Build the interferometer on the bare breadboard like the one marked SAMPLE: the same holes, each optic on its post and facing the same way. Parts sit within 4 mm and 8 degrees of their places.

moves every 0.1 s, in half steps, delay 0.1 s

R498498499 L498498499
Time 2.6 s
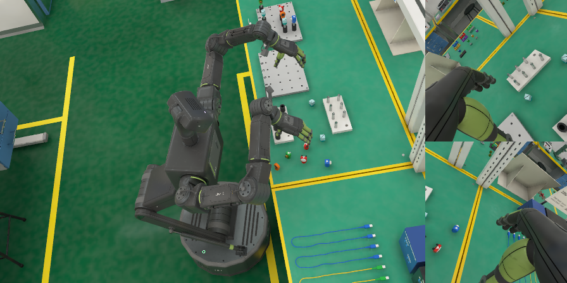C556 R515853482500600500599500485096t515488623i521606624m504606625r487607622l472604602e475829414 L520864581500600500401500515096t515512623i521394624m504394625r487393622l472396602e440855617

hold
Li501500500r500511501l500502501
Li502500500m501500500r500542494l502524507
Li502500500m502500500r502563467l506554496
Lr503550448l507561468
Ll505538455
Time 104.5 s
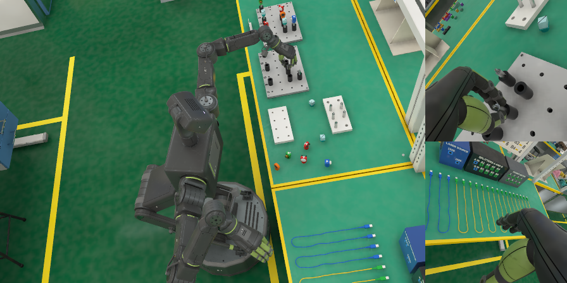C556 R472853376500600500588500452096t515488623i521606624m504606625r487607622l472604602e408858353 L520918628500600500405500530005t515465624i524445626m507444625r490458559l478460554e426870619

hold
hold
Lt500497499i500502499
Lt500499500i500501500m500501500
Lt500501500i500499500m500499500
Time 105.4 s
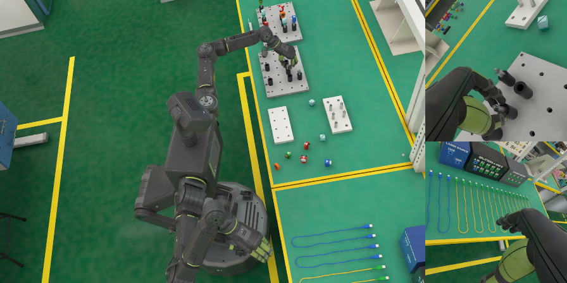C556 R472853376500600500588500452096t515488623i521606624m504606625r487607622l472604602e408858353 L520918628500600500405500530018t515471625i524439626m507437625r490458560l478460554e426870619

Lt500503500i500494500r500500503
Ll501501503
Lr500500502
L501494498
L500478500r500500502l500500501
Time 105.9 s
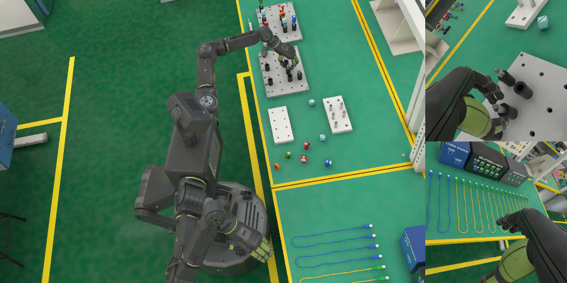C556 R472853376500600500588500452096t515488623i521606624m504606625r487607622l472604602e408858353 L520918628500600500405500530026t515474625i524433626m507433625r490459564l479462558e426870619

L502460497
L518446479r500501501l500499501
L538442458
L555460439r500501501
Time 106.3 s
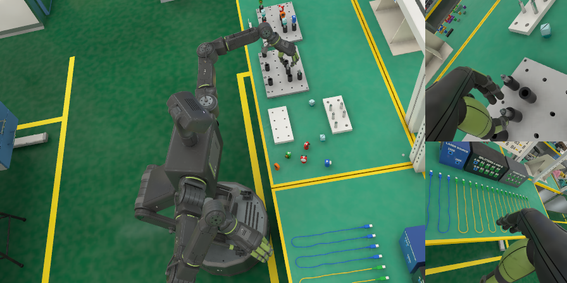C556 R472853376500600500588500452096t515488623i521606624m504606625r487607622l472604602e408858353 L523909625500600500404500530026t515474625i524433626m507433625r490459565l479461559e430870619

L564484426
L566500420
L565504421
L562504422
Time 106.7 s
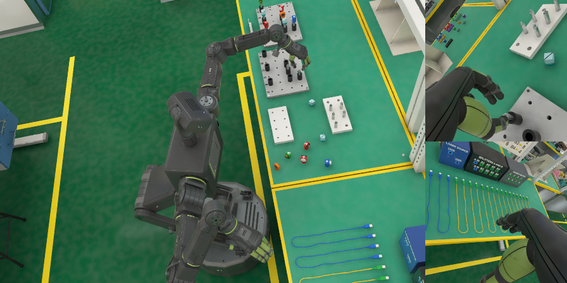C556 R472853376500600500588500452096t515488623i521606624m504606625r487607622l472604602e408858353 L537906609499600500405499530026t515474625i524433626m507433625r490460566l479461560e443870618

L564504423
L567504425e570502479
L570504425e572498473
Re497500500 L567506425e570498469
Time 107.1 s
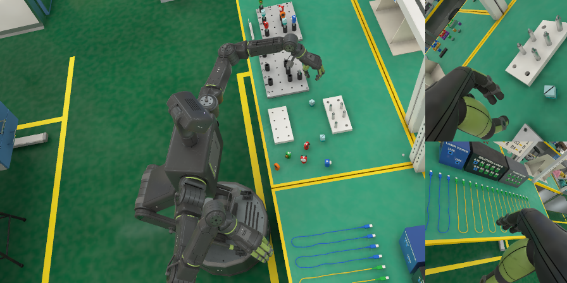C556 R472853376500600500588500452096t515488623i521606624m504606625r487607622l472604602e408857353 L551907592499600500405499530026t515474625i524433626m507433625r490460566l479461560e458871613

L566508424
L564504426
L564504426
L558510431
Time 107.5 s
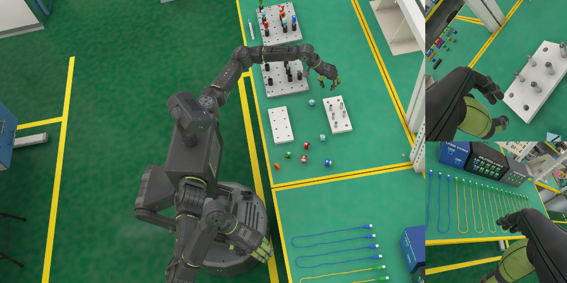C556 R472853376500600500588500452096t515488623i521606624m504606625r487607622l472604602e408857353 L566909576499600500405499530026t515474625i524433626m507433625r490460566l479461560e474871604

L552512436
L535516456
L518518476
L506512492
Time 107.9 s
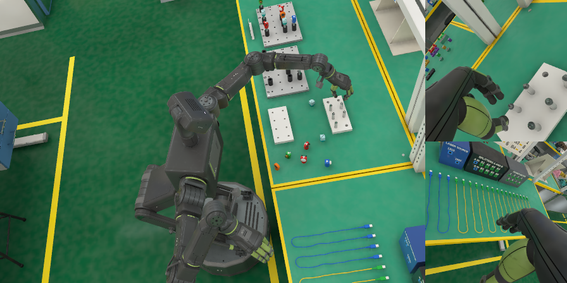C556 R472853376500600500588500452096t515488623i521606624m504606625r487607622l472604602e408857353 L576912564499600500405499530026t515474625i524433626m507433625r490460566l479461560e483873596

hold
hold
hold
hold
hold
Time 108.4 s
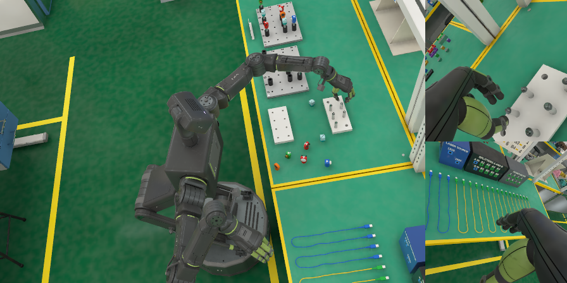C556 R472853376500600500588500452096t515488623i521606624m504606625r487607622l472604602e408857353 L577913563500600500405500530026t515474625i524433626m507433625r490460566l479461560e483873596

L496498502
hold
hold
hold
L497510498
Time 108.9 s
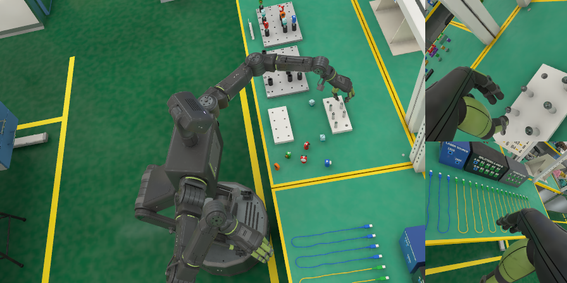C556 R472853376500600500588500452096t515488623i521606624m504606625r487607622l472604602e408857353 L576913564500600500404500530026t515474625i524433626m507433625r490460566l479461560e483873596

L496522495
L498528496
L498528499
L498526499
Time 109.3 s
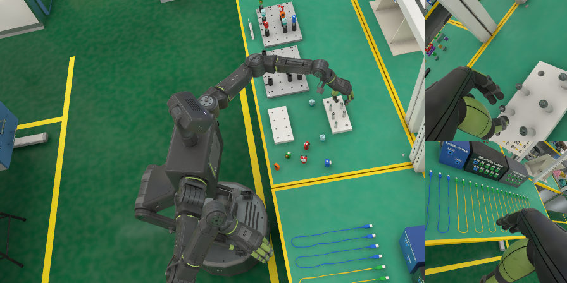C556 R472853376500600500588500452096t515488623i521606624m504606625r487607622l472604602e408857353 L576919563500600500405500530026t515474625i524433626m507433625r490460566l479461560e482875596

L500520500
L498512499
hold
hold
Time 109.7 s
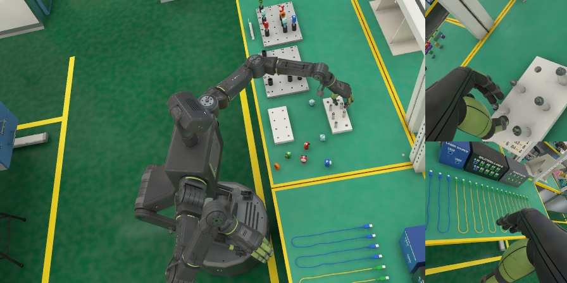C556 R472853376500600500588500452096t515488623i521606624m504606625r487607622l472604602e408857353 L576923563500600500405500530026t515474625i524433626m507433625r490460566l479461560e482877596

hold
Lt500494500i500506500m500505500
hold
Lt500494500i500507500m500505500
Lt500495500i500507500m500505500
Lt500495500m500505500
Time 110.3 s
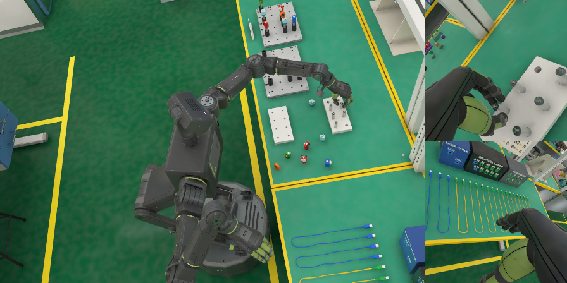C556 R472853376500600500588500452096t515488623i521606624m504606625r487607622l472604602e408857353 L576923563500600500405500530014t515467625i524440626m507438625r490460566l479461560e482877596

Lt500495500m500505500
Lt500495499i499504499m499502499r500500499
Lt501495498r500500497l500500497
Lt500494498i499504499m499504499
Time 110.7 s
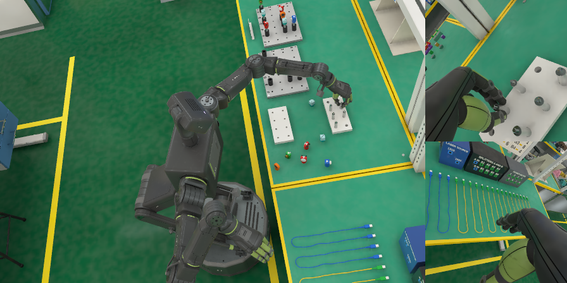C556 R472853376500600500588500452096t515488623i521606624m504606625r487607622l472604602e408857353 L576923563500600500405500530006t515464625i524445626m506441626r490460565l479461559e482877596

Lm500504499r500500497
Lr500499498l500499498
Lr499499498
hold
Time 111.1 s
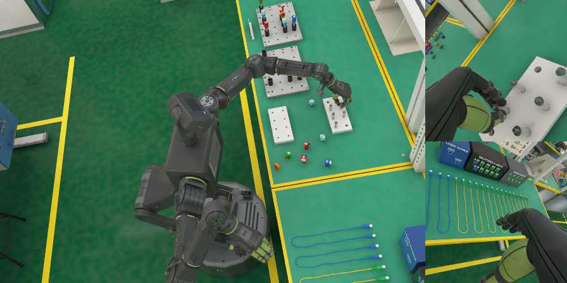C556 R472853376500600500588500452096t515488623i521606624m504606625r487607622l472604602e408857353 L576923563500600500405500530005t515464625i524446626m506442626r490459562l478460556e482877596

L499490502
L498476499
L491462506t500495499e491482509
L475456521e479476522
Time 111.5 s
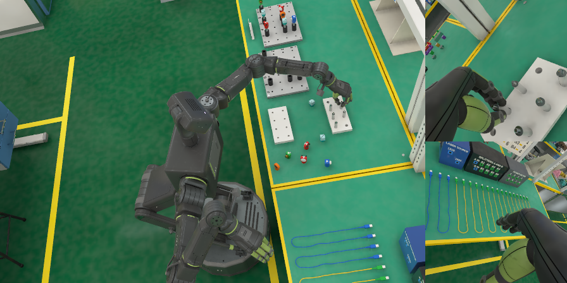C556 R472853376500600500588500452096t515488623i521606624m504606625r487607622l472604602e408857353 L576919563500600500405500530005t515464625i524446626m506442626r490459561l478460555e482875597

L458456541t500496499i500501500
L440464558m500502499r500500501l501501501
L428474571t500497499
L424482576r500500502
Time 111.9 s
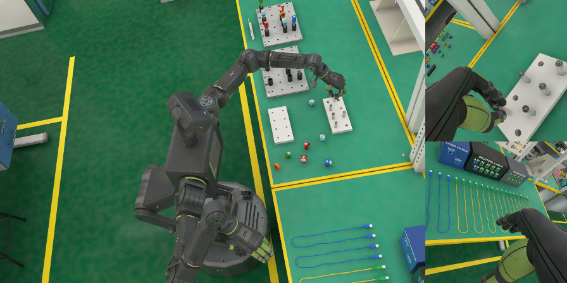C556 R472853376500600500588500452096t515488623i521606624m504606625r487607622l472604602e408857353 L566911573500600500404500530005t515464625i524445626m506442626r490459562l479460556e470872607

L423486575l500500501
L421486574
L420486573500498500500t500498499r500500501l500500501
L422486569m500502499
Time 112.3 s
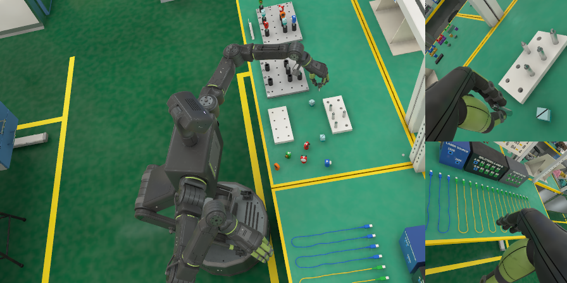C556 R472853376500600500588500452096t515488623i521606624m504606625r487607622l472604602e408857353 L548909589500600500404500529006t515464625i524446626m506442626r490459563l478460557e451871616

L425486569r500500501
L428488568t501495499m500503499
L430492568t501493499i500502499r500500499l501500499
L433494565m500504499r500500497l501500498
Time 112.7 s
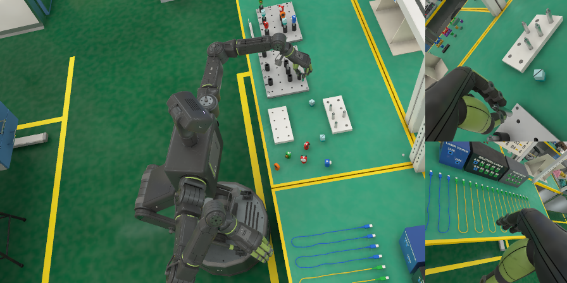C556 R472853376500600500588500452096t515488623i521606624m504606625r487607622l472604602e408857353 L531906605501600500404501529005t515464624i524446626m506442626r490459564l478460558e433869619

L447502553t500495499m500503499
L468512534i499502499e469504502
L485512517
L496506505t500497499i499501500
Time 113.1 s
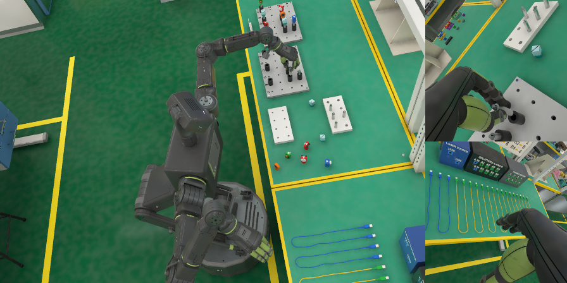C556 R472853376500600500588500452096t515488623i521606624m504606625r487607622l472604602e408857353 L521908615501600500404501529005t515464625i524446625m507442626r490459561l479460556e425870619

Li500501500r500500501
Lt500497499m500502499l500500501
Lt500497499r500500502
Ll500500502
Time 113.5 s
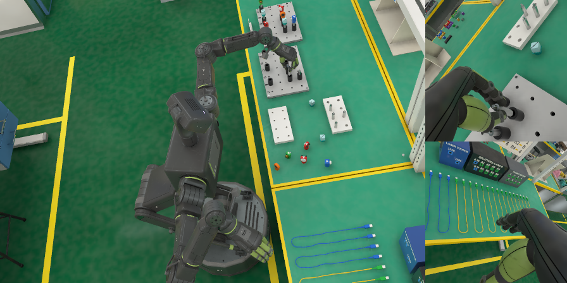C556 R472853376500600500588500452096t515488623i521606624m504606625r487607622l472604602e408857353 L521908615500600500404500529005t515464625i524446626m507442626r490460562l479460556e425870619

hold
L502498497r500500501
Lt500498500
Lr500500501
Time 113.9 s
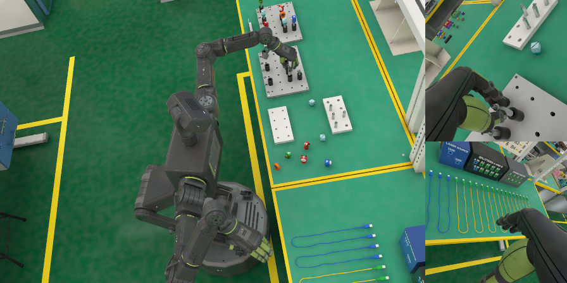C556 R472853376500600500588500452096t515488623i521606624m504606625r487607622l472604602e408857353 L521908615500600500404500529006t515464625i524446626m507442626r490460564l479461558e425869619

Lt500498499
hold
L503500500
L502504501l500500501
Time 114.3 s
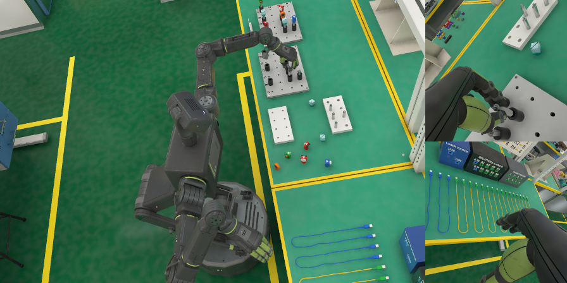C556 R472853376500600500588500452096t515488623i521606624m504606625r487607622l472604602e408857353 L521908615500600500404500529006t515465625i524446626m507442626r490460564l479460558e425869619

L500508503t500495499m500503499
L499512502t501494498m500504498r500500499l500500499
L500514500i499502499r500500498l501500498
L501508498t500495499r500500497
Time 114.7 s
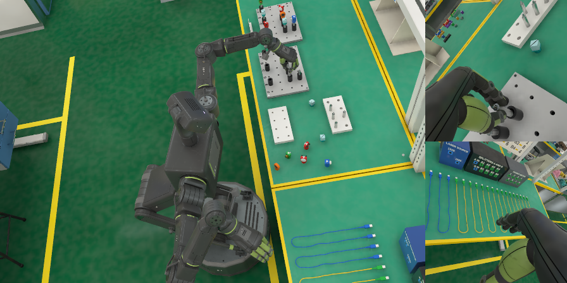C556 R472853376500600500588500452096t515488623i521606624m504606625r487607622l472604602e408857353 L521911615501600500404501529004t515464624i524446626m507442625r490460564l478461557e424869619

L500504500t500495499l501500498
Lt500493498r500499498l500499498
Lt500492498i500503499m499504498r500499498
Lm499505498r500499498l500499498
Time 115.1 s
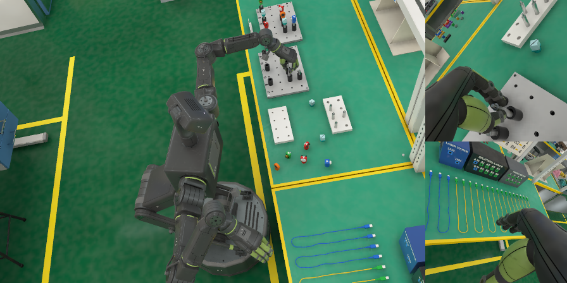C556 R472853376500600500588500452096t515488623i521606624m504606625r487607622l472604602e408857353 L521911615501600500404501529004t515463624i524446625m507442625r490459561l479460555e424869619

L500494500i499503499r500499497l500499498
L500486500
L500482500t500494499i499501500m500504499
L501482498t500496499r500500501
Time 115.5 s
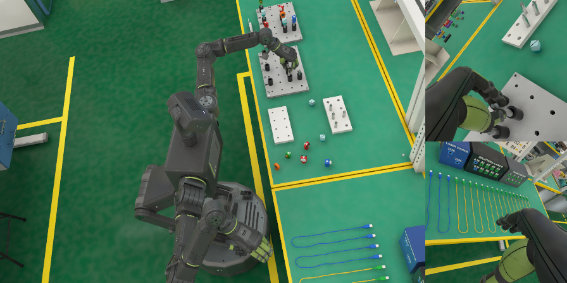C556 R472853376500600500588500452096t515488623i521606624m504606625r487607622l472604602e408857353 L521909616500600500404500529004t515463625i524446625m506442626r490458558l478459553e424869619

L501488498l501501501
Lm500503498r500501502
Lt500497499i500501500r500501502l500501502
Lm500502499r500501502l500501502
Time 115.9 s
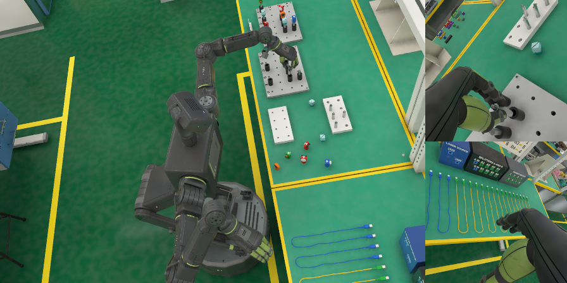C556 R472853376500600500588500452096t515488623i521606624m504606625r487607622l472604602e408857353 L521907616500600500404500529005t515464625i524446626m506442625r490459560l479460554e425869619

Lt500498499r500500502l500501502
L504502495i500500499r500500502l500500502
L506506495r500500502
L506510495l500500502
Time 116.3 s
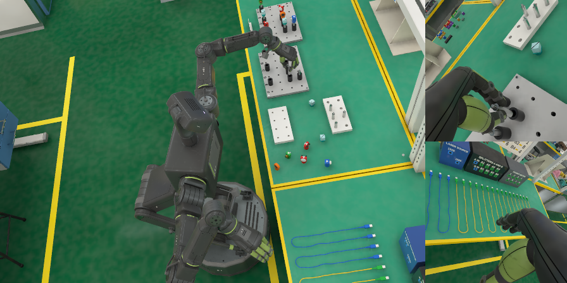C556 R472853376500600500588500452096t515488623i521606624m504606625r487607622l472604602e408857353 L522908615500600500404500529005t515464624i524446625m506442626r490459563l478460557e425869619

L502510497t500494499i500501500m500504499l501500501
L500514497i499502500r500500499l501500499
L501516498m500504498r500500498l500500498
L501510498l500500498
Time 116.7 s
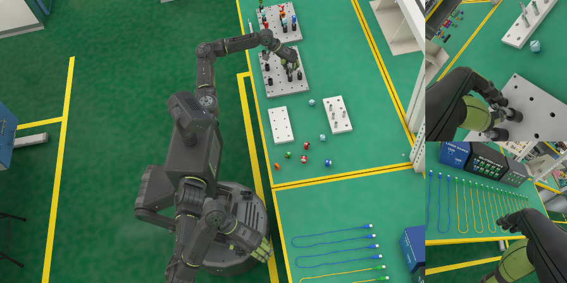C556 R472853376500600500588500452096t515488623i521606624m504606625r487607622l472604602e408857353 L522912615500600500404500529005t515463625i524446626m506442626r490459562l479460557e425869619

Lr499500498
Lt500496499m500503499
Li500501500r500499500
L500500500t499497499m500502499r500500501l500500501
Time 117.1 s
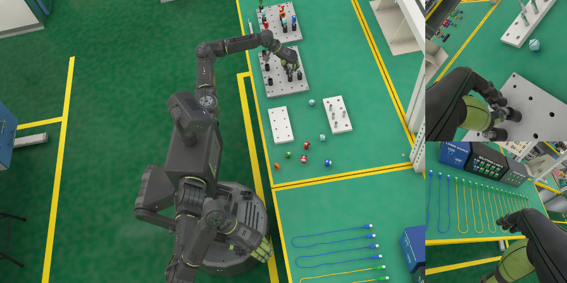C556 R472853376500600500588500452096t515488623i521606624m504606625r487607622l472604602e408857353 L522912615500600500404500529005t515464625i524446626m506442626r490459561l479460556e425869619

L500510500r500500502
L499522502t500498499
L499528502i500500499r500500502l501500501
L500524500l501500501
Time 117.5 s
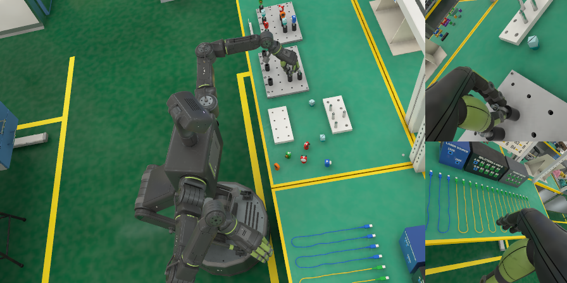C556 R472853376500600500588500452096t515488623i521606624m504606625r487607622l472604602e408857353 L521916615500600500404500529005t515464625i524446626m506442626r490459563l478460557e424869619

L500514500
Lt500495499i500501500m500503499l500500501
L501500498t500494498i500502500m500503499r500500499l500500499
Lt500493498m500504499r500500498l500500498
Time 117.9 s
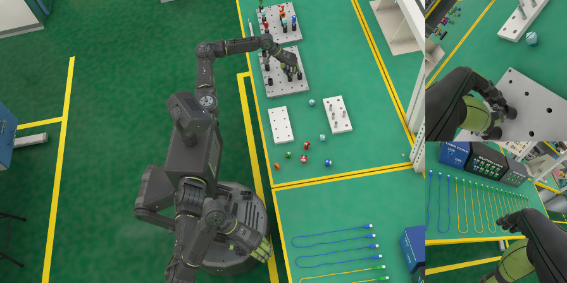C556 R472853376500600500588500452096t515488623i521606624m504606625r487607622l472604602e408857353 L521918615500600500404500529005t515464625i524446626m507442625r490459564l479460558e424869619

Lt500495499m500503499
Lt500499500i499500500m500501500r500500501l500500501
Lt500501500i500498500m500499500
Lt500503500i500496500m500496500
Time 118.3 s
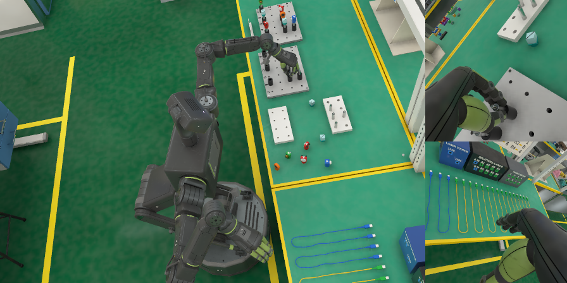C556 R472853376500600500588500452096t515488623i521606624m504606625r487607622l472604602e408857353 L521918615500600500404500529006t515465625i524446626m507442626r490459563l478460557e424869619

Lt500505500i500494500m500494500
Lt500508500i500489500m500491500r500500501l500500501
Lt500505500i500492500m500496500r500500502
hold
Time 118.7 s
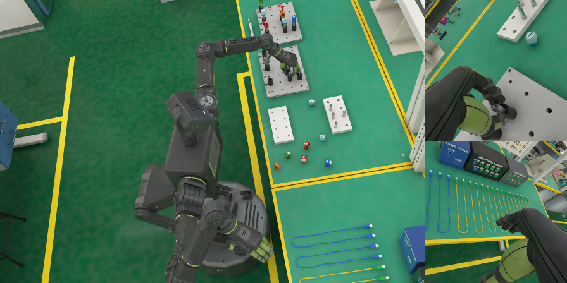C556 R472853376500600500588500452096t515488623i521606624m504606625r487607622l472604602e408857353 L521918615500600500404500529022t515472625i524436626m507433626r490459565l478460558e424869619

Ll501500501
hold
L500494500
L501476498
L506454492
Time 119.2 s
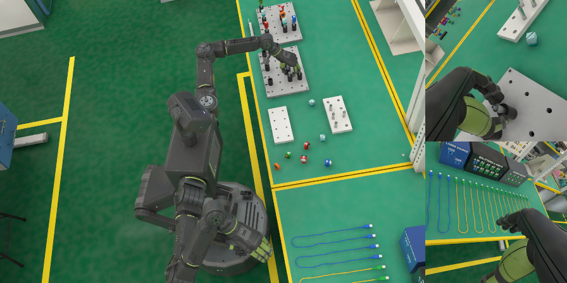C556 R472853376500600500588500452096t515488623i521606624m504606625r487607622l472604602e408857353 L521916615500600500404500529023t515472625i524435626m507434626r490459566l479461559e424869619

L524442471
L545442449
L560460428
L565482414
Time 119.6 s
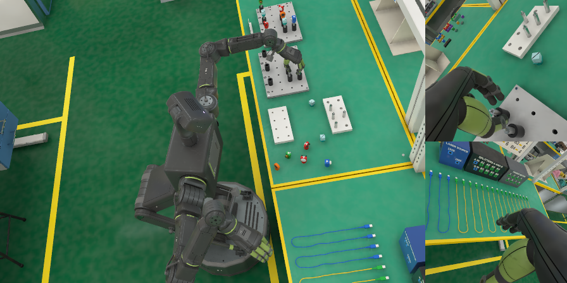C556 R472853376500600500588500452096t515488623i521606624m504606625r487607622l472604602e408857353 L530905605500600500404500529023t515472625i524435626m507434626r490459566l479461559e434869619

L565496411
L564500413
L565500414500502500500
Re500500500 L567500415e583500471
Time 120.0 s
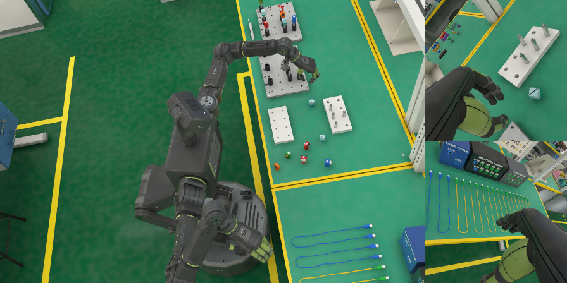C556 R472853376500600500588500452096t515488623i521606624m504606625r487607622l472604602e408857353 L544905586500600500404500529023t515472625i524435626m507434626r490459566l479461559e451871616

L567500415
L567498415
L562512422
L554526433
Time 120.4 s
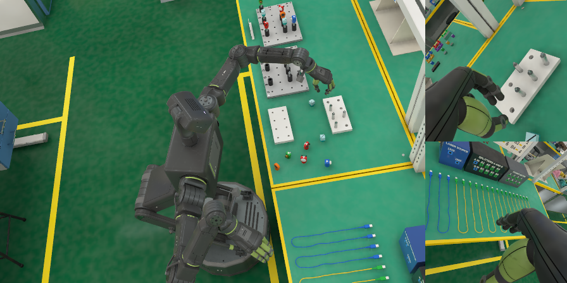C556 R472853376500600500588500452096t515488623i521606624m504606625r487607622l472604602e408857353 L559906568499600500404499530023t515472625i524435626m507434626r490459566l479461559e469871607

L534534458
L515534483
L502520497
hold
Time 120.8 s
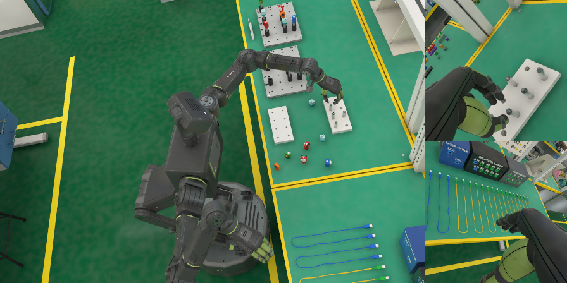C556 R472853376500600500588500452096t515488623i521606624m504606625r487607622l472604602e408857353 L564913562500600500404500530023t515472625i524435626m507434626r490459566l479461559e474873604

hold
hold
L500500500
hold
L499506502
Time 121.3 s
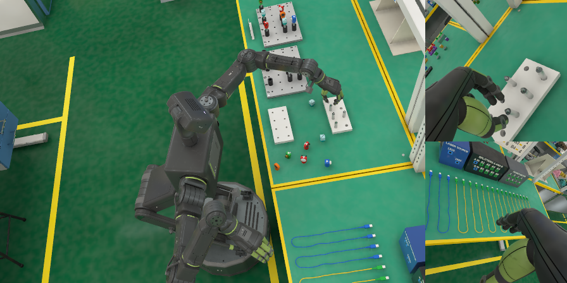C556 R472853376500600500588500452096t515488623i521606624m504606625r487607622l472604602e408857353 L564913562500600500404500530023t515472625i524435626m507434626r490459566l479461559e474873604

L497518500
L497530500
L500532500
L500530500
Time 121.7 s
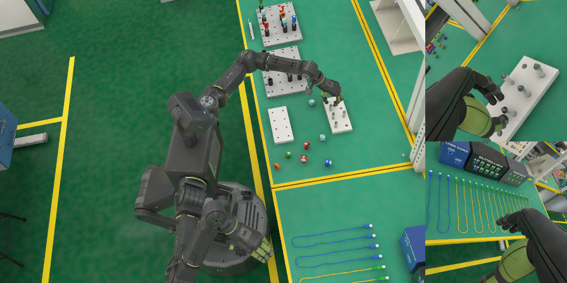C556 R472853376500600500588500452096t515488623i521606624m504606625r487607622l472604602e408857353 L564917562500600500404500530023t515472625i524435626m507434626r490459566l479461559e474875604

L498524499
L497516500
L497506500
hold
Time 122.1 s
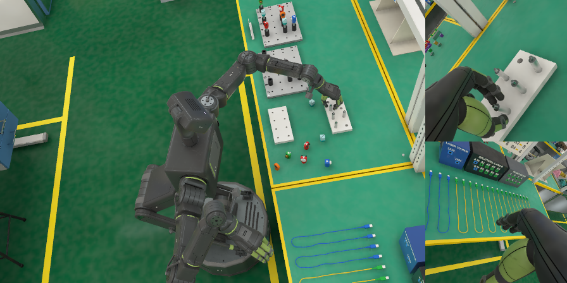C556 R472853376500600500588500452096t515488623i521606624m504606625r487607622l472604602e408857353 L564923562500600500404500530023t515472625i524435626m507434626r490459566l479461559e473876604

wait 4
L499498502
hold
hold
hold
Lt500493500i500506500m500506500
hold
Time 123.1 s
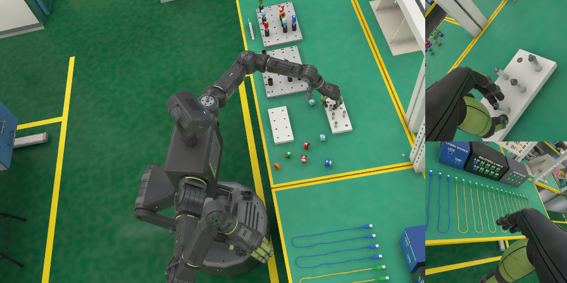C556 R472853376500600500588500452096t515488623i521606624m504606625r487607622l472604602e408857353 L564923562500600500404500530020t515471625i524436626m507436626r490459566l479461559e473876604

Lt500494500i500506500m500506500
hold
Lt501494498i499503499m500503499
Lt500499500i500501500m500501500
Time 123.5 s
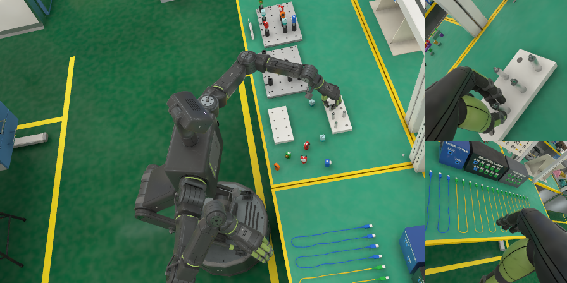C556 R472853376500600500588500452096t515488623i521606624m504606625r487607622l472604602e408857353 L564923562500600500404500530008t515464625i524442626m507441626r490459566l479461559e473876604

Lt500495499i499503499m499503499
Lt500493498i499505499m499504498r500500497l500500497
hold
Lt501493498m500504499r500500497
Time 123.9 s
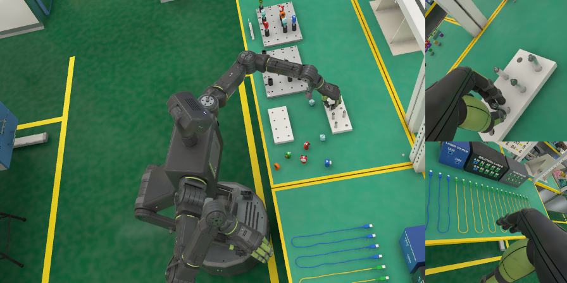C556 R472853376500600500588500452096t515488623i521606624m504606625r487607622l472604602e408857353 L564923562500600500404500530005t515463624i523443626m506443625r490459563l479460557e473876604

Lr500500497l501499498
Ll501499498
Lt500493498r500500497l500499498
L498488499
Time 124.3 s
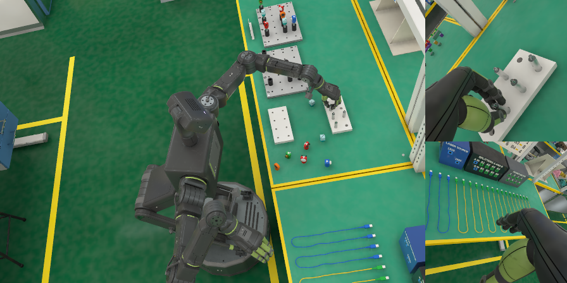C556 R472853376500600500588500452096t515488623i521606624m504606625r487607622l472604602e408857353 L564923562500600500404500530005t515463624i523443626m506443626r490459560l479459554e473876604

L500474500r500499498l500500498
L496454505
L492434511e492478507
L482428531m500503498r499499499l500499499e482474514
